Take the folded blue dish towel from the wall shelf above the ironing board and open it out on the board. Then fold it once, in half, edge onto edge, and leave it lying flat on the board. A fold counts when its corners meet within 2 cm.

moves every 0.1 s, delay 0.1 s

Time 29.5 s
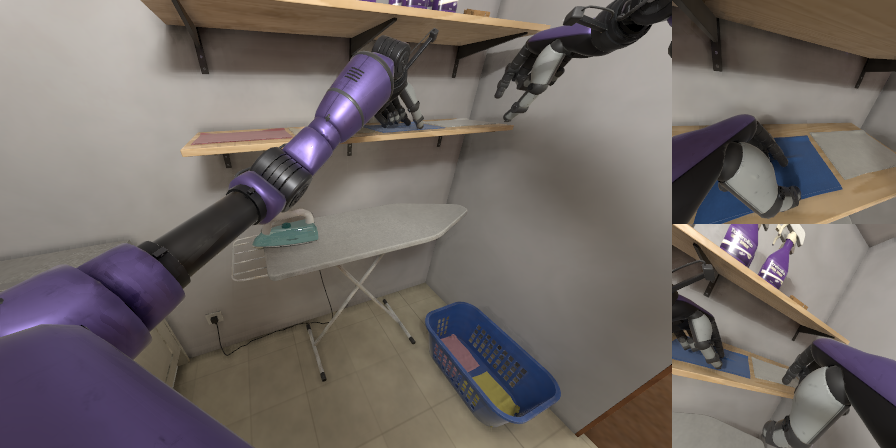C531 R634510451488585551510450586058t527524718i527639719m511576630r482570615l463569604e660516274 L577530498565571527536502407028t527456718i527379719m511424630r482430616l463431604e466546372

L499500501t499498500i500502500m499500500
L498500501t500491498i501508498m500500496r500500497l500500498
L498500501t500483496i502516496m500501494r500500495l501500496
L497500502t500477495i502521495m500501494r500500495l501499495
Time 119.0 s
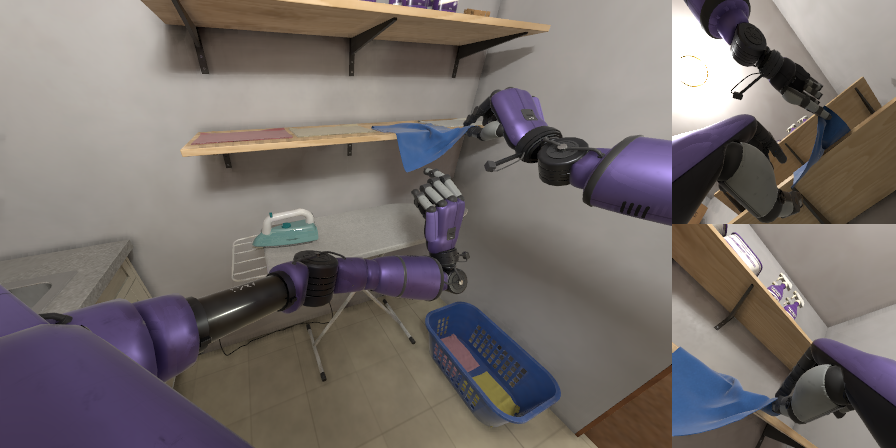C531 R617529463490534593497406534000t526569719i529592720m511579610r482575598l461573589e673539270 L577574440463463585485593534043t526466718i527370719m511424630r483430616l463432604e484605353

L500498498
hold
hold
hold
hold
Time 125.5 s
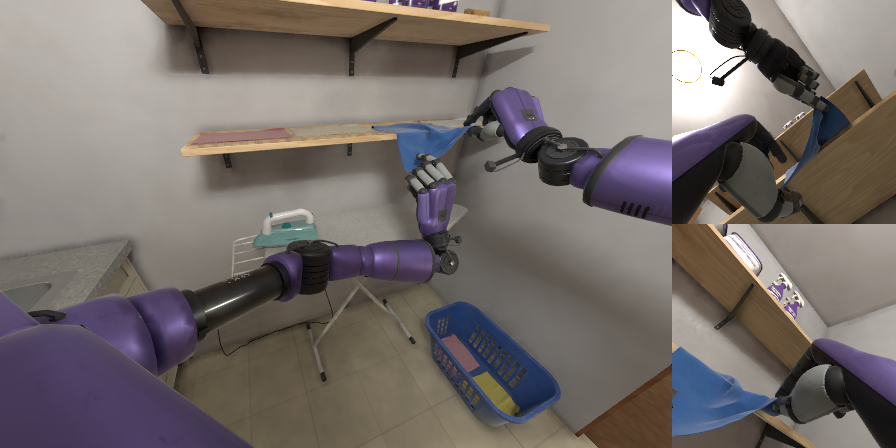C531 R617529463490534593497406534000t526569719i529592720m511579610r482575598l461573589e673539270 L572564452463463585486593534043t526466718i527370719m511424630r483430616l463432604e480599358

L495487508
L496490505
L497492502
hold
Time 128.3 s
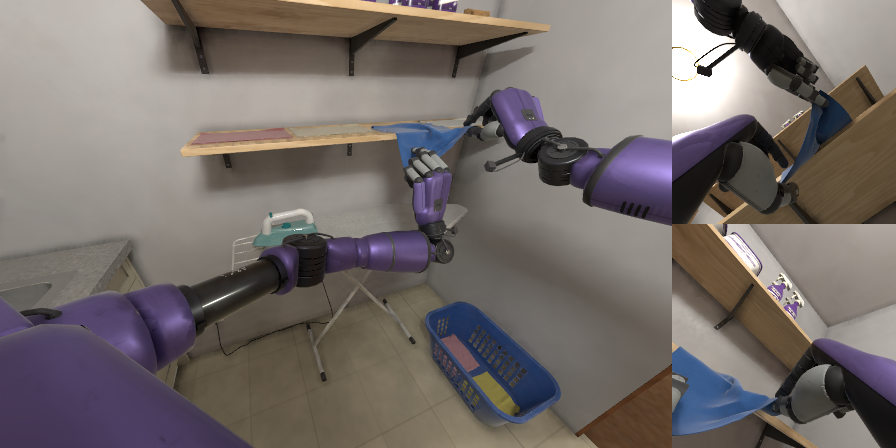C531 R617529463490534593497406534000t526569719i529592720m511579610r482575598l461573589e673539270 L570558457463463585485593534017t526447717i527384720m511424630r483430616l463432604e478596361

Li500506500m499500500
Lt500496500i501506500
Lt500494500i501506500
Li501506500m499500500
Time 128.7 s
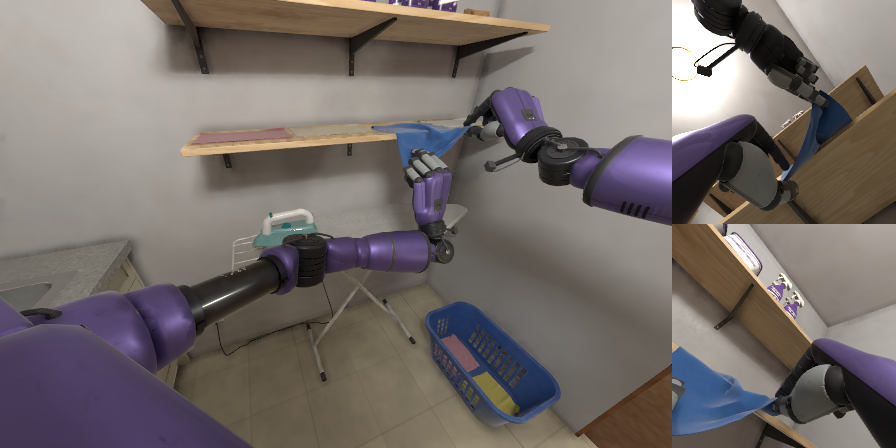C531 R617529463490534593497406534000t526569719i529592720m511579610r482575598l461573589e673539270 L570558457463463585485593534010t526444718i527391720m511424630r483430616l463432604e478596361

Lt500495500i501506500
Lt500495500i501506500
Lt500495500i500506500
Lt500495500i500506500m501500500
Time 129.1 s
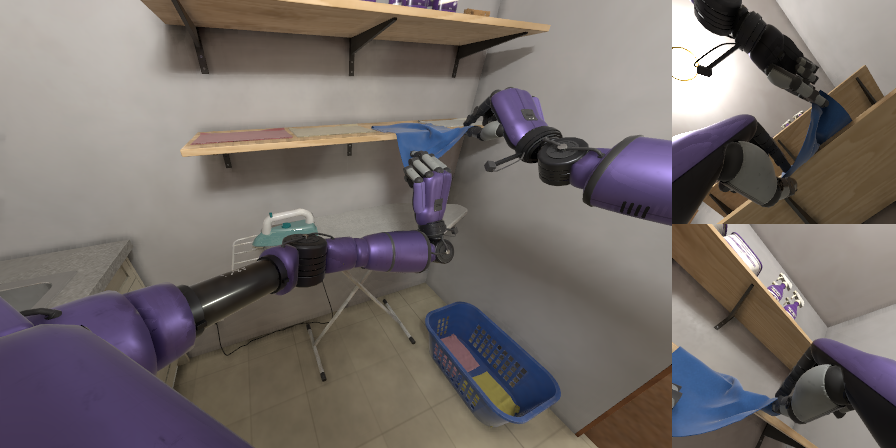C531 R617529463490534593497406534000t526569719i529592720m511579610r482575598l461573589e673539270 L570558457463463585485593534000t527437718i529398720m510424630r483430616l463432604e478596361

Lt500495500i500506500
Lt499495500i500506500
Lt499495500i500506500
Lt500494500i501507499
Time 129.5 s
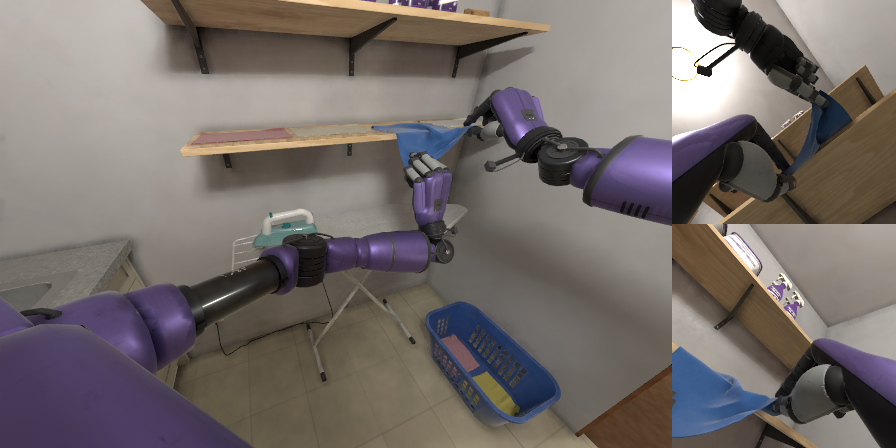C531 R617529463490534593497406534000t526569719i529592720m511579610r482575598l461573589e673539270 L570558457463463585485593534000t527432718i529405720m511424630r483430616l463432604e478596361

Lt500492499
Lt501490497i502511497m500500499r500500499l500500499
Lt502477492i504522492m500500495r500500495l500499496
Lt503467487i505533487m500501494l501499495
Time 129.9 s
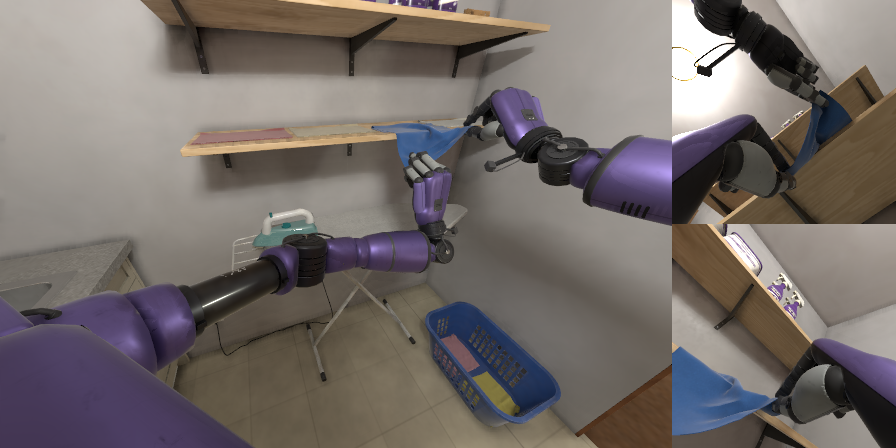C531 R617529463490534593497406534000t526569719i529592720m511579610r482575598l461573589e673539270 L570558457463463585485593534000t526431720i529406721m511424630r483430616l463432604e478596361

Lt503465487i506534486m500500494r500500495l502499496
Lm500500494r500500495l501499496
L498498498i502534486m500500494r500499495l501499496
Lm500500495r500499495l500499496
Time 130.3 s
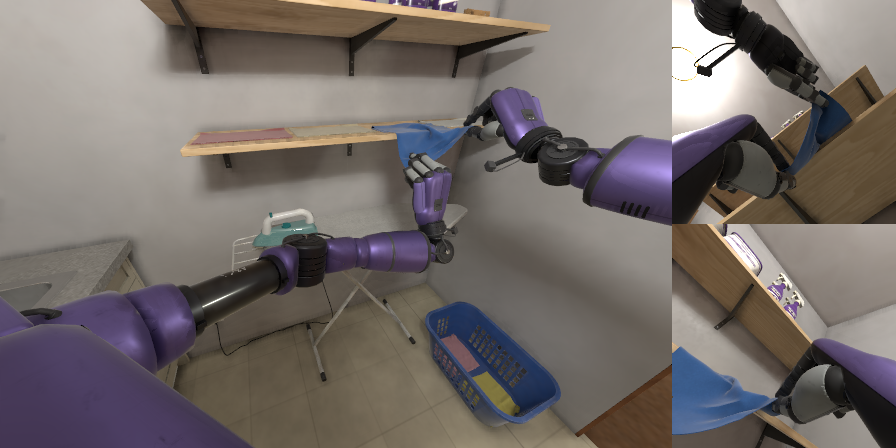C531 R617529463490534593497406534000t526569719i529592720m511579610r482575598l461573589e673539270 L570558457463463585485593534000t526430719i528407721m511424622r483430610l463430598e478596361

L499498498m501500495r500499495l500499496
Lm501500495r499499495l500499496
Lm500499495r499499495l500499496
Lm500499496r499499496l500499497
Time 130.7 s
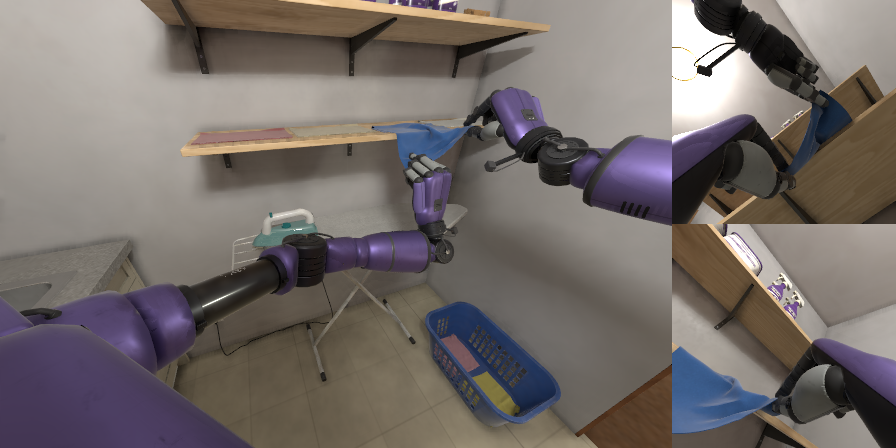C531 R617529463490534593497406534000t526569719i529592720m511579610r482575598l461573589e673539270 L570558457463463585485593534000t526431719i529408720m512424615r483429603l463429593e478596361

Lm500498497r500498497l500499497
Lm500498498l500499498
Lr500497499
Lm500499499r499497499
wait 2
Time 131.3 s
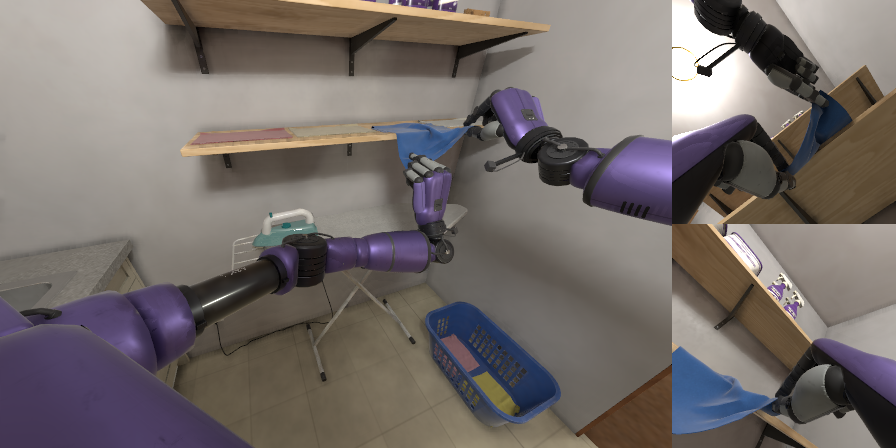C531 R617529463490534593497406534000t526569719i529592720m511579610r482575598l461573589e673539270 L570558457463463585485593534000t526431719i529408720m511421610r482425598l461427589e478596361

hold
hold
hold
hold
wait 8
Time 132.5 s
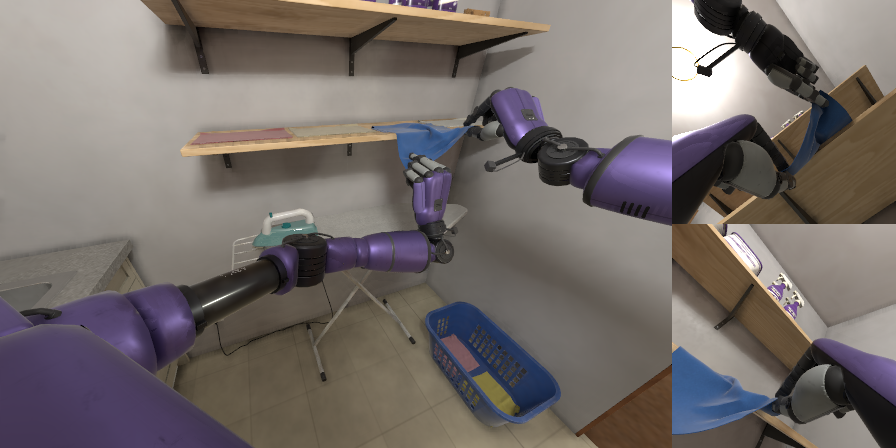C531 R617529463490534593497406534000t526569719i529592720m511579610r482575598l461573589e673539270 L570558457463463585485593534000t526431719i529408720m511421610r482425598l461427589e478596361

hold
hold
hold
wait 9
R499497498 L498494496499501500500
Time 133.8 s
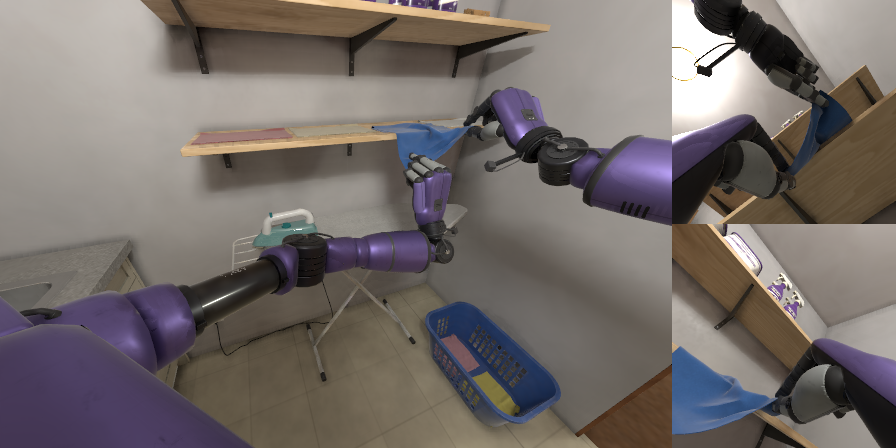C531 R617529463490534593497406534000t526569719i529592720m511579610r482575598l461573589e673539270 L570558457463463585485593534000t526431719i529408720m511421610r482425598l461427589e478596361

R499496498 L497489494497503500500
R498494498 L495480490494506499500
R498492498 L494473487491508498500e480494513
R499492498500501499500 L493466484489509497500e477490514
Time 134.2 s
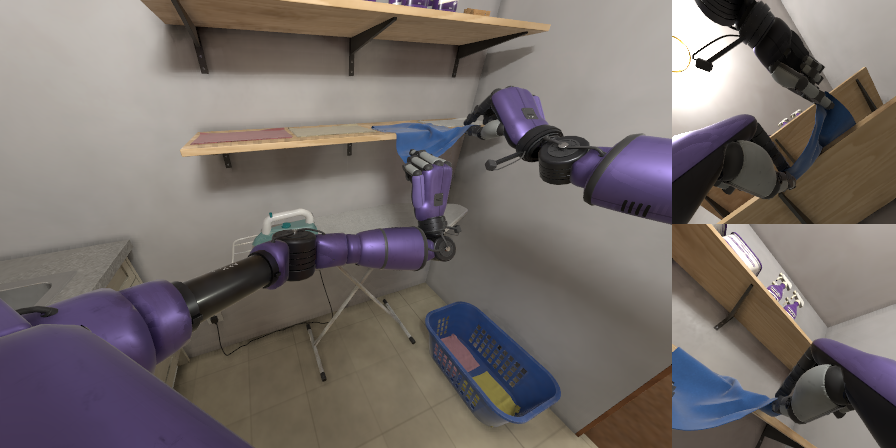C531 R617528463490534593497406534000t526569719i529592720m511579610r482575598l461573589e673539269 L569553455469470590488595528000t526431719i529408720m511421610r482425598l461427589e471595365

R500491499 L492463482489510496500e477490512
R500491499 L492461482489511496500e478491510
R499489499 L492460483489511496500e481490509
R499487499500501500500 L492460485490510497500e486490507
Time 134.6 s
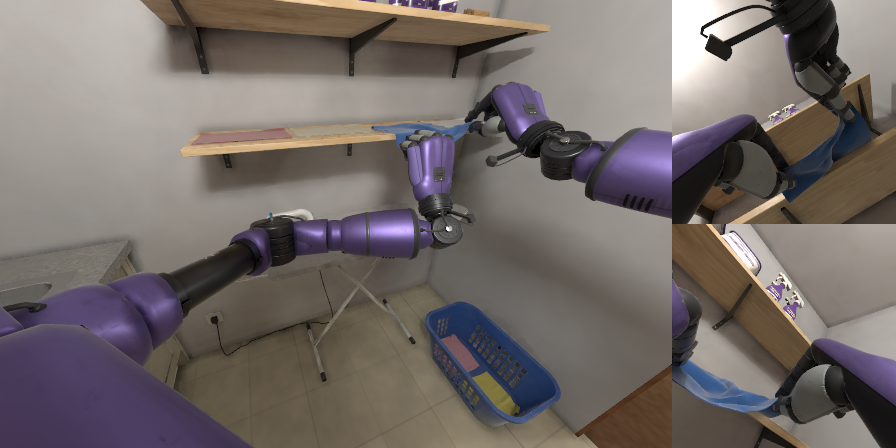C531 R618526464490534593496406534000t526569719i529592720m511579610r482575598l461573589e672537270 L567539448483491598496600509000t526431719i529408720m511421610r482425598l461427589e456589372

R500483500 L493460487492509497500e490489506
R499475500500501500500 L493458492495507497500e494486505
R498470500 L496459495497505498500e497485504
R498464500500502500500 L496458498499504499500e499483503
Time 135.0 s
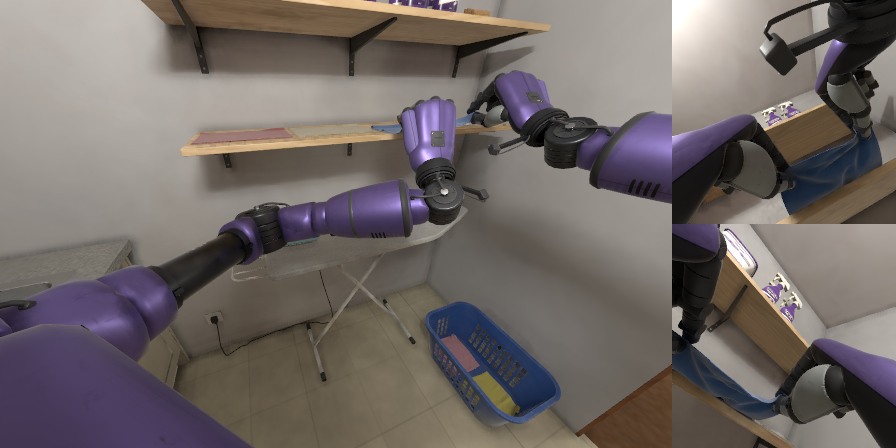C531 R618518465491534593497406534000t526569719i529592720m511579610r482575598l461573589e671532270 L566523444496505600499600495000t526431719i529408720m511421610r482425598l461427589e449582376

R499461500 L496458500499504500500e499483503
R498459500 L496458501500503500500e498482503
R498461501499502499500 L497458501500504499500e500484502
R498459501 L497458501500504499500e498483502
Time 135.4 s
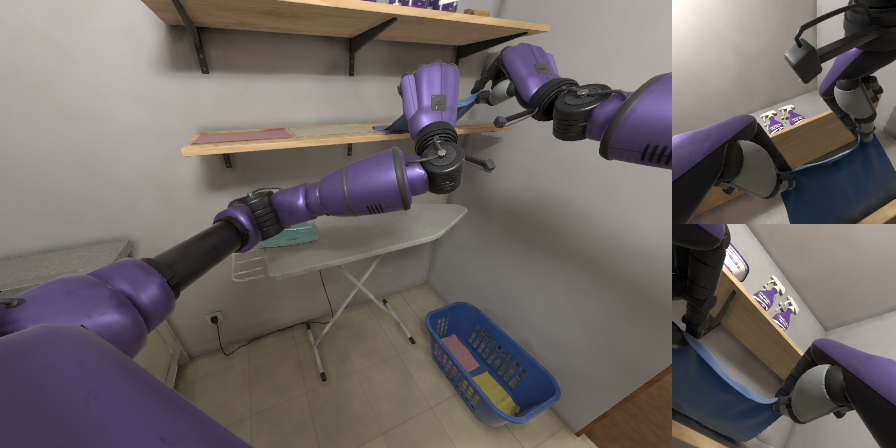C531 R617502466492535593497406535000t526569719i529592720m511579610r482575598l461573589e666521270 L565505445501508600499600492000t526431719i529408720m511421610r482425598l461427589e447573378

R498458500499502500500 L496458501499504500500e498482502
R497460499 L496457500499504500500e500484501
R499459499500503499500 L496458501499504500500e499482501
R499460500 L497458501500505499500e498483501
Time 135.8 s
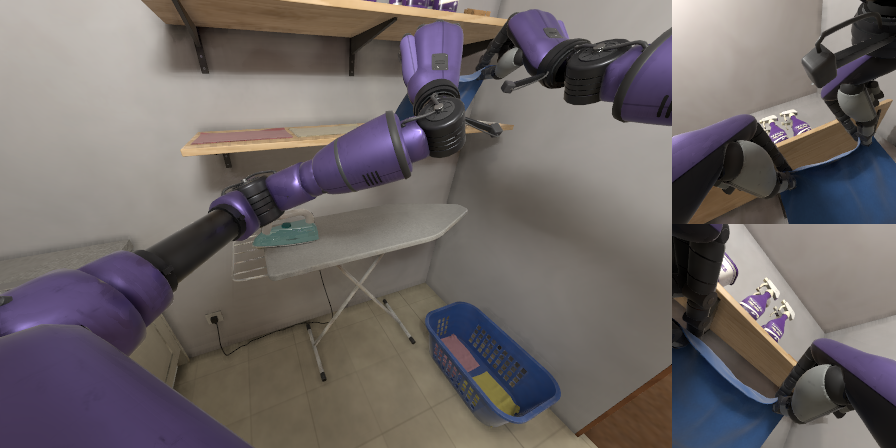C531 R617486467493536593498407536000t526570719i529592720m511579610r482575598l461573589e659507270 L564488446506512599498599488000t526431719i529408720m511421610r482425598l461427589e447563379

R498459500 L496458501500505499500e500483500
R497459500500502500500 L495458502499504499500e501482499
R498459500500503500500 L496457501499504500500e500482499
R498460499 L497458500500504500500e500483499
